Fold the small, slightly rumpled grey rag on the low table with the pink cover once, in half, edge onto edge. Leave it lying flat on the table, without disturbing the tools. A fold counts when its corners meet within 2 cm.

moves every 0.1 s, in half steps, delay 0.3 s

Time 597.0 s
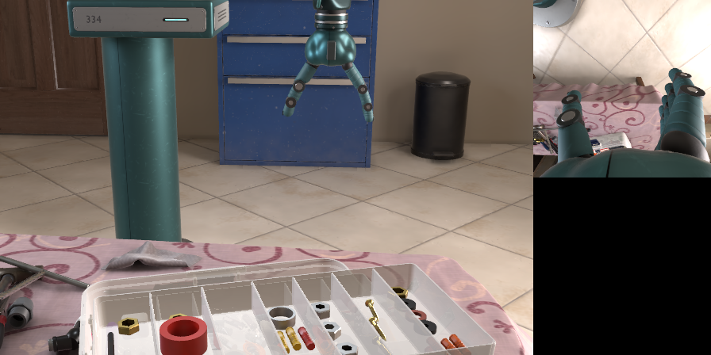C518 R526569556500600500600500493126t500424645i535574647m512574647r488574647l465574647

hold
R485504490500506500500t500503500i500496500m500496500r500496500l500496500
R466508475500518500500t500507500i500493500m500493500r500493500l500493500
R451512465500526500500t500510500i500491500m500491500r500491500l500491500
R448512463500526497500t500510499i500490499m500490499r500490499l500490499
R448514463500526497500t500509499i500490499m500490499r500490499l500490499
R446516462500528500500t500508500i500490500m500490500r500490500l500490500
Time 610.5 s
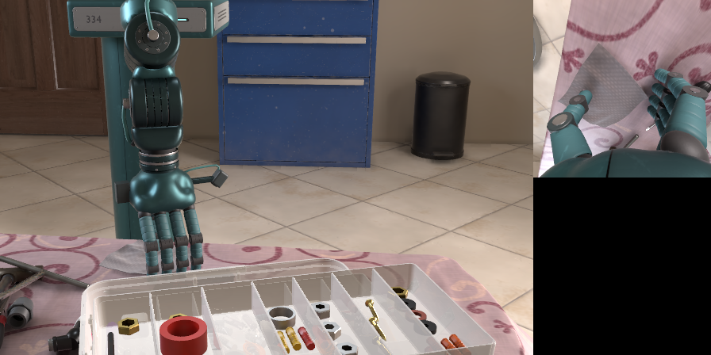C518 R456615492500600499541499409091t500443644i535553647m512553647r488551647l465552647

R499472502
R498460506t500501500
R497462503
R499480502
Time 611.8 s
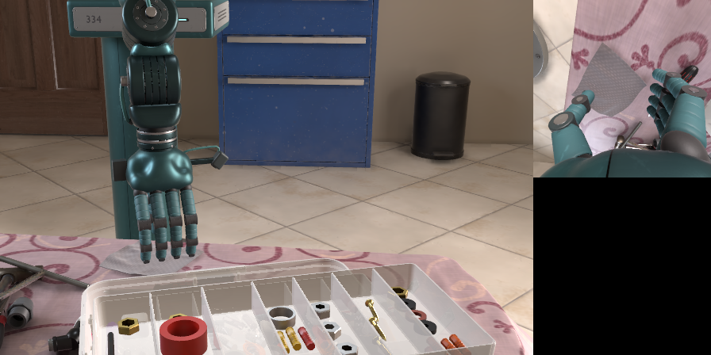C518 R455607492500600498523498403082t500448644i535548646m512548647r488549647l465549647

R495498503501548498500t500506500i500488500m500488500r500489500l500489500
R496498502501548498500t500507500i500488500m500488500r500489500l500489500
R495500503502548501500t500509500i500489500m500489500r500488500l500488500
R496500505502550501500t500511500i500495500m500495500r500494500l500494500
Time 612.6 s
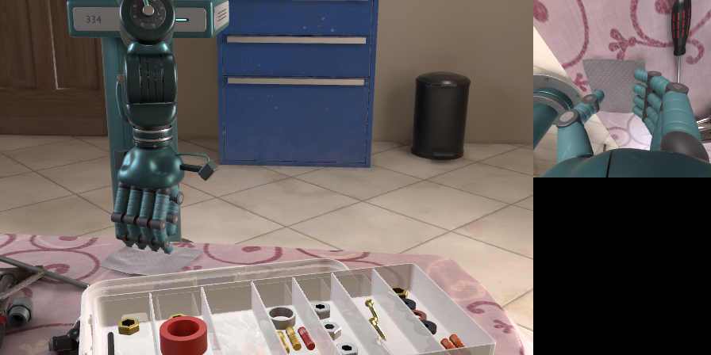C518 R453606494499600499452499412041t500465645i535523647m512524647r488524647l465524647

R496500502500550500500t500503500i500499500m500499500r500499500l500499500
R495502503500550500500t500501500
R495504503500550500500t500508498i500498499m500498499r500498499l500498499
R495504503500550500500t500500501i500501500m500501500r500501500l500501500
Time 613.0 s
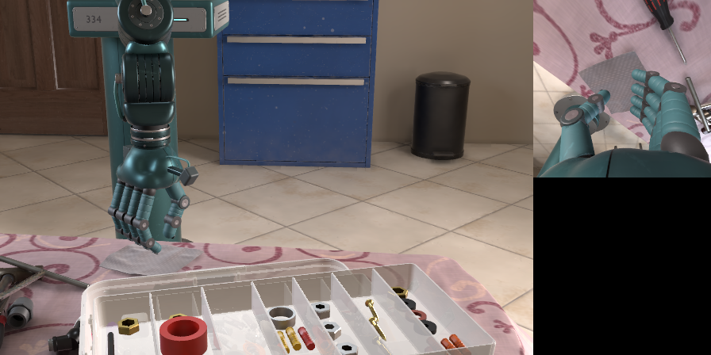C518 R451606495499600499422498437028t500474644i535520646m512520646r488520646l465519646

R495504503500550500500t500501500r500501500
R495506503500548500500t500499501
R495506503500548500500
R495506503500548500500l500501500
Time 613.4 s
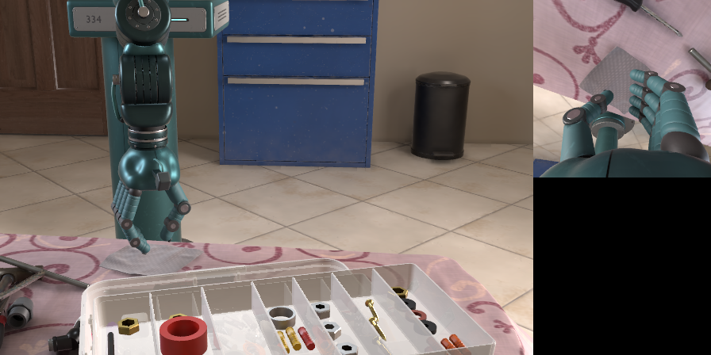C518 R450607495499600500404499471025t500477644i535519646m512520646r488520646l465519646

R495506503500546500500
R495506503500546500500
R495508503500546500500
R497508503500542500500
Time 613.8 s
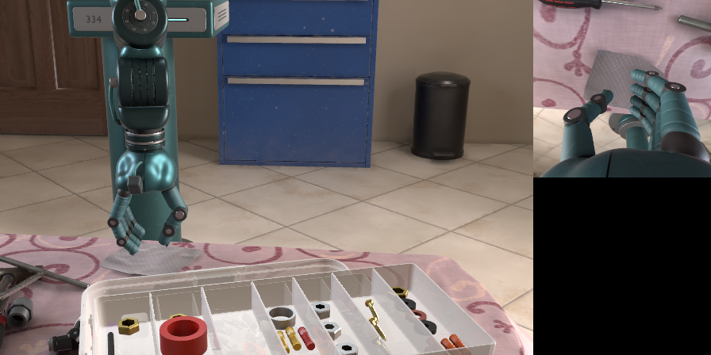C518 R449608496499600500400499503026t500476644i535520646m512521646r488521646l465520646

R499504502500526500500
R499500502500510500500
hold
R500500500
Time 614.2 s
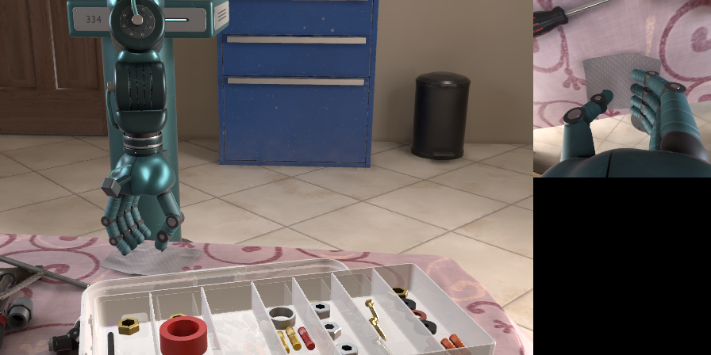C518 R448610497499600501407499538026t500476644i535521646m512521646r488521646l465521646

R500502500
R500510500
R500518500
R500520500
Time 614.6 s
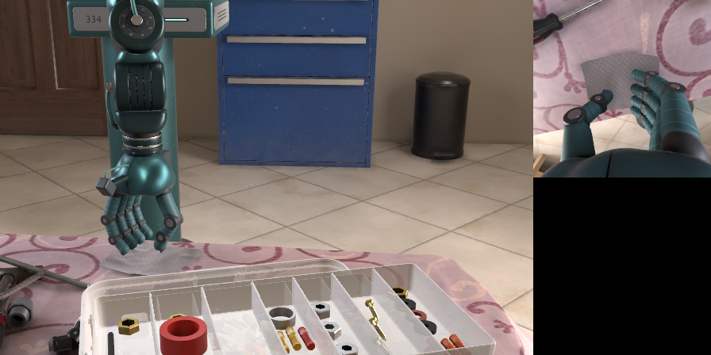C518 R448610497499600501408499540026t500476644i535521646m512521646r488521646l465521646

R500516500
R500514500
R500512500
hold
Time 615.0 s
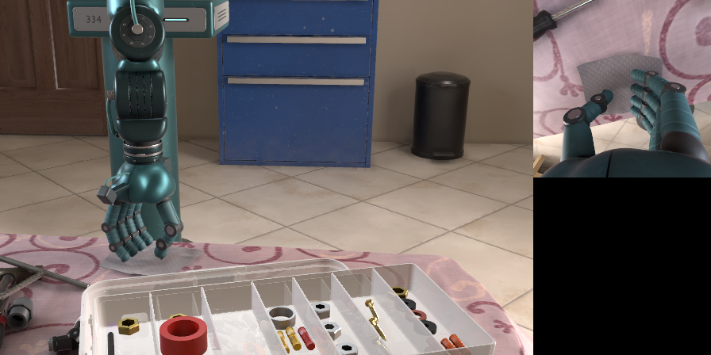C518 R448614497499600501408499540026t500476644i535521646m512521646r488521646l465521646

hold
Rt500501500i500499500m500499500r500499500l500499500
R500506500t500504500i500496500m500496500r500496500l500496500
hold
R497506500i500496500m500496500r500496500l500495500
Rt500504500
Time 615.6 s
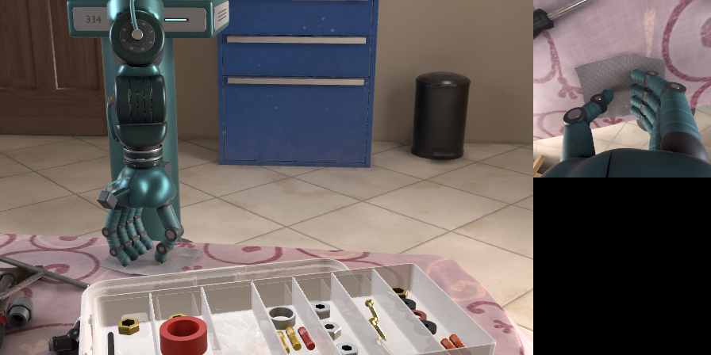C518 R448615497499600500408499540025t500477644i535520646m512520646r488520646l465521646

Rt500501500i500501500m500501500r500501500l500501500
Rt500509497i500497499m500497499r500497499l500497499
Rt500518493i500493498m500493498r500493498l500493498
R499504502t500520491i500492497m500491497r500492497l500492497
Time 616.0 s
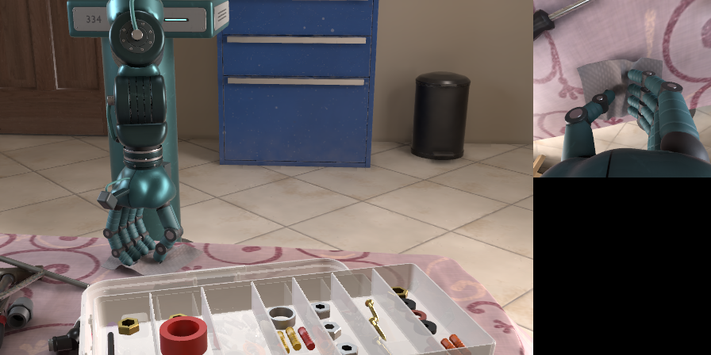C518 R448615496499600500408499540018t500480644i535516646m512516646r488516646l465516646

R500496500t500509496i500498499m500498499r500498499l500498499
R500490500t500491503i500508502m500508502r500508502l500508502
R500490500t500479507i500515503m500515503r500515503l500515503
R500496500t500479506m500513502l500513502
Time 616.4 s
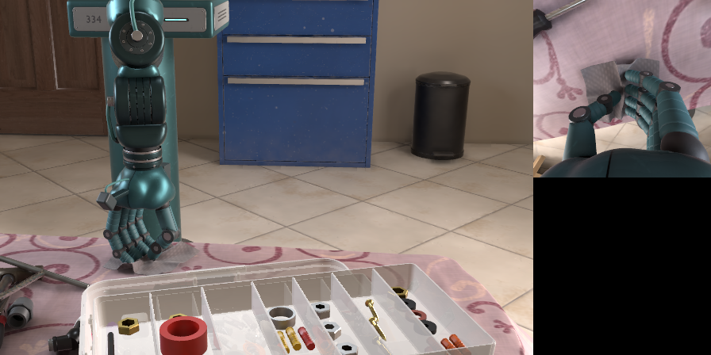C518 R448615497499600501408499540000t500494638i535510644m512510644r488510644l465510644

R500498500
R500500500
R500508500
R500514500
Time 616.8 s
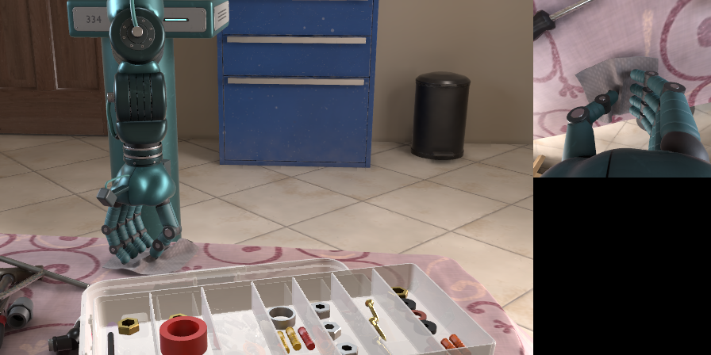C518 R448614497499600501408499540022t500481643i535522647m512522647r488522647l465522647

R500510500
hold
hold
R503506500t500502501i500496500m500496500r500496500l500496500
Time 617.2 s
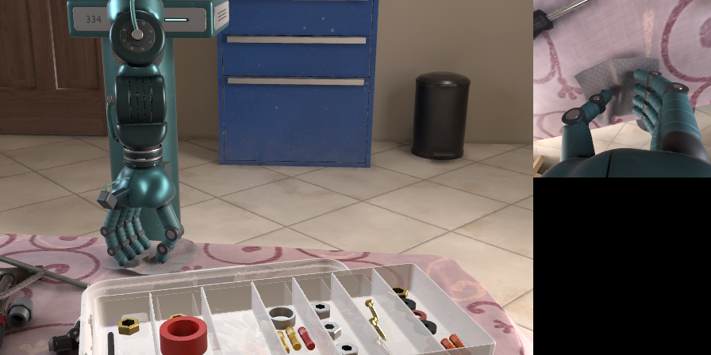C518 R448615497499600501408499540033t500474644i535525647m512525647r488525647l465525647

R507506498t500504501i500495500m500495500r500495500l500495500
R510506498i500495500m500495500r500495500l500495500
R511508496t500504501i500495500m500495500r500495500l500495500
R511508496502500501500t500504501i500495500m500495500r500495500l500495500
R510508498t500508498i500496499m500496499r500496499l500496499
Rt500517492i500492497m500492497r500492497l500492497
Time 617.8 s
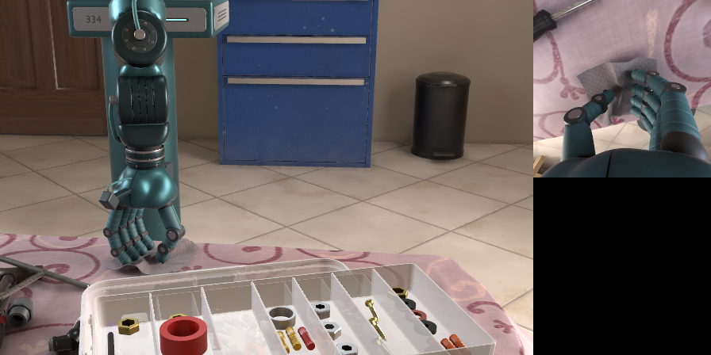C518 R449615496499600500408499540023t500479644i535520647m512521647r488520647l465521647

R503508500t500518492i500491497m500491497r500491497l500491497
Rt500511496i500494499m500494499r500494499l500495499
Rt500502500i500498500m500498500r500498500
Rt500497503i500501501m500500501r500500501l500501501
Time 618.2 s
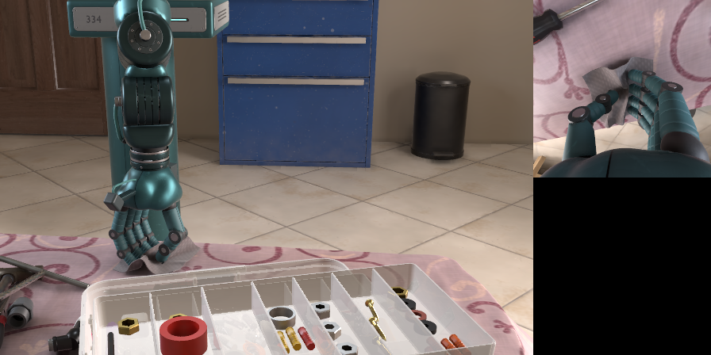C518 R451615496498600501408498540006t500490641i535514645m512514645r488514645l465514645

Rt500495503i500501501r500501501l500501501
Rt500494503m500501501
Rt500494503i500502502
R502504501m500501501r500501501l500502501
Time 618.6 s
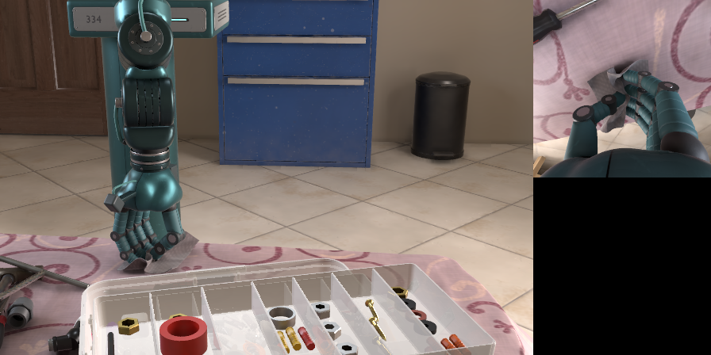C518 R451615495498600501408498540000t500495639i535510644m512511644r488511644l465511644

Rt500496502m500502501r500502501
Rt500496502l500502501
Rm500501501
Rt500496502i500502501m500501501r500501501
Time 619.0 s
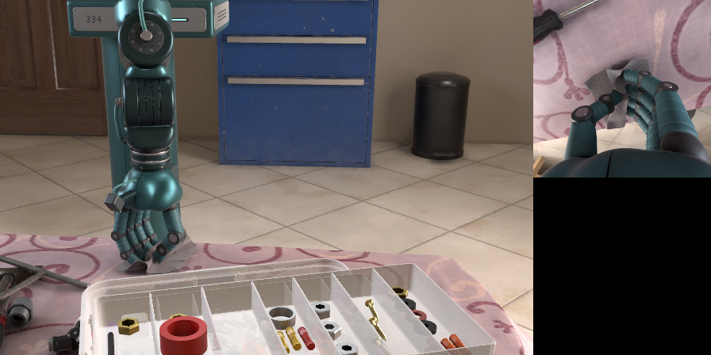C518 R451615495498600501408498540003t500490642i535511645m512512645r488511645l465512645

hold
Rl500501501
R495506503t500491503i500507502m500507502r500507502l500507502
R489506507t500475504i500521503m500521503r500521503l500521503
R485506509t500461502i500536501m500533501r500536501l500533501
R485508509t500461501m500528501l500529501
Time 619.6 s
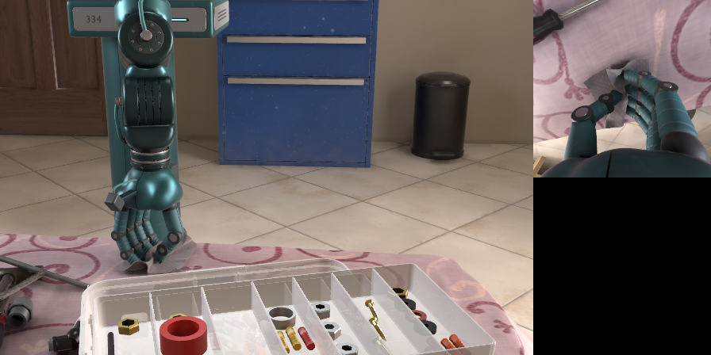C518 R451615495498600501408498540004t500489643i535511646m512512646r488512646l465512646

R487510507t500462498i500527498m500527498r500527498l500527498
R491510505t500466496i500517498m500517498
R492508507t500470495i500507499m500514498r500506499l500513498
R493504505t500476495i500501500m500505499r500501500l500505499
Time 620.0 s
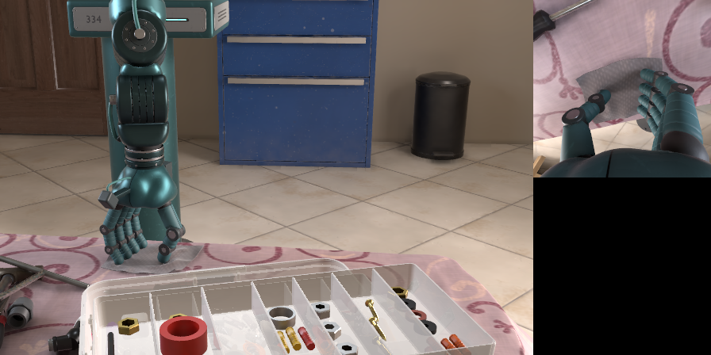C518 R448614497499600501408498540060t500464645i535543647m512541648r488544648l465542648

R493502502i500498500m500499500r500498500l500499500
R493502502t500499500m500496500l500496500
R495502503t500510503i500499501m500496501
R496502502t500513504
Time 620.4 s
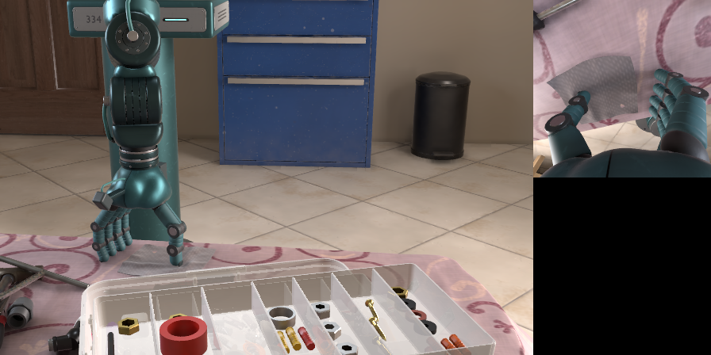C518 R446615498499600501408498540099t500437642i535553646m512556646r488553646l465556646

R496502502t500511503
Rt500510502
R497504503500500500500t500510502
Rt500510501
